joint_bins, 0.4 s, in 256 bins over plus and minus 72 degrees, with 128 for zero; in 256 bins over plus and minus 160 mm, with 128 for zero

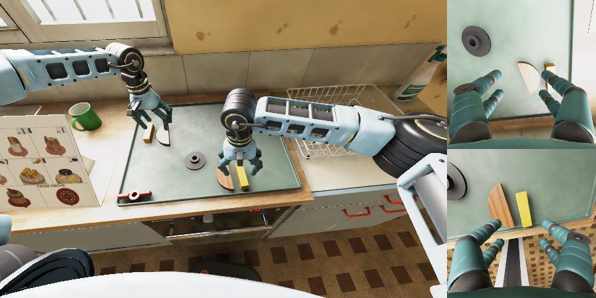R joints 83 17 -90 100 -98 94 -12, 407 -6 1024, 1 -8 -100, 9 -99 8, 62, tips 19 -39 131, 19 39 131, -19 39 131, -19 -38 131. L joints 111 47 -126 82 -69 72 116, 539 295 1041, -1 -7 -100, 2 100 -7, 62, tips 19 39 131, 19 -39 131, -19 -39 131, -19 39 131. Torso joints 797. Base. Head 7 53. Camera 128 10 1488, 59 7 -81, 12 -99 0

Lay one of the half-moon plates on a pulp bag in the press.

126 115 125 113 126 125 113 141 128 128 128 128 128 128 128 128 128 128 128 128 115 118 131 106 134 126 128 141 128 128 128 128 128 128 128 128 128 128 128 128 128 128 128 128 128 128
